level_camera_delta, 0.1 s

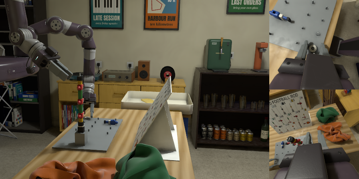R -249 150 982, 77 61 -17, -22 0 -98, 26. L -256 433 1419, 4 76 -65, -100 0 -6, 43. Base. Camera 466, 0 20 98, 100 -2 0

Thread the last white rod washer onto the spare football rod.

R500500500 L501502500500500500500 B500500500
